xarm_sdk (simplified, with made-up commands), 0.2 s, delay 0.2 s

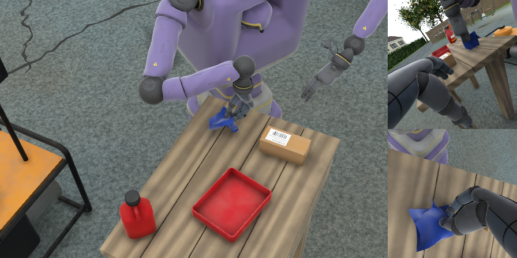R 361 -253 882, 5 -67 -74, 7 74 -67, 2, tips 26 29 106, 26 47 106, 7 47 106. L 410 54 867, -15 -32 -94, -34 91 -26, 83, tips 17 11 104, 26 -92 107, 7 -92 107. Camera 1289 -881 2112, -58 30 -75, 52 85 -6
right.set_servo_cartesian([361.2, -253.3, 882.0, -138.0, 4.9, 178.7])
right.set_gripper_position(19)
right.move_thumb(26.5, 29.2, 106.0)
right.move_index(26.3, 46.7, 105.6)
right.move_middle(7.2, 46.7, 105.6)
left.set_servo_cartesian([409.9, 54.0, 867.2, -164.7, -14.1, -163.5])
left.set_gripper_position(850)
left.move_thumb(16.8, 10.8, 104.2)
left.move_index(26.3, -91.8, 106.5)
left.move_middle(7.2, -91.8, 106.5)

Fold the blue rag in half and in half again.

right.set_servo_cartesian([361.0, -253.3, 881.9, -138.2, 4.8, 178.7])
right.set_gripper_position(0)
right.move_thumb(26.6, 34.1, 104.4)
right.move_index(26.3, 44.6, 104.7)
right.move_middle(7.2, 44.6, 104.7)
left.set_servo_cartesian([409.9, 54.0, 867.1, -164.7, -14.1, -163.5])
